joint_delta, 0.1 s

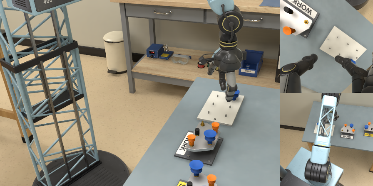R joints -18 65 10 91 -19 26 -100, 693 301 996, 0 1 -100, -76 65 1, 50, tips 0 -38 176, 30 124 157, 0 36 178, -30 125 157. Torso joints 853. Camera 1327 -689 1709, -64 57 -52, 70 71 -8

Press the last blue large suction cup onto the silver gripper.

R467505500490504504527501t500500500i500500500m500500500r500500500
